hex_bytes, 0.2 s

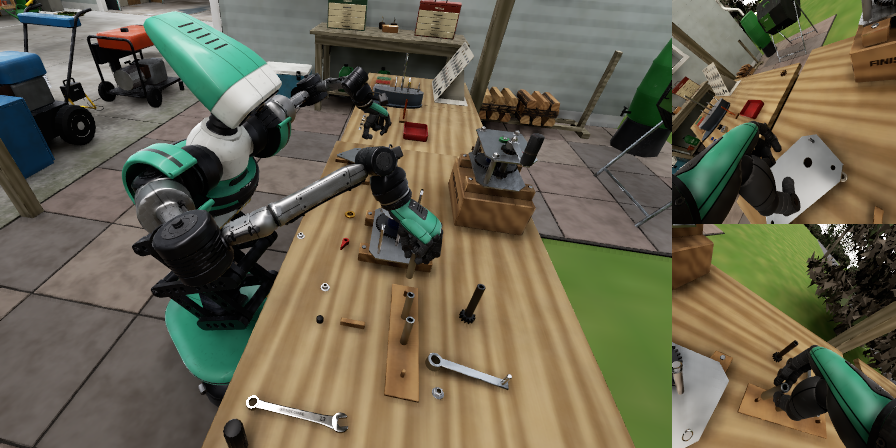R 185 470 503, 0 100 0, 94 0 -35, 6, tips 15 37 124, 24 57 125, 6 58 125, -10 41 57, -22 41 52. L 160 478 1081, 0 100 0, -76 0 -64, 25, tips 17 -19 106, 16 -75 107, 6 -44 75, -10 -40 66, -22 -39 60. Base. Camera 1447, 3 62 78, 100 -5 0

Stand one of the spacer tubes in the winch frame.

8A47F76B0800800800FFF8008008007FD7F27FE8008008007F48177FB7FC80B7F4800800800800800800BDA800800800800800800800800800800800800800800800800800800
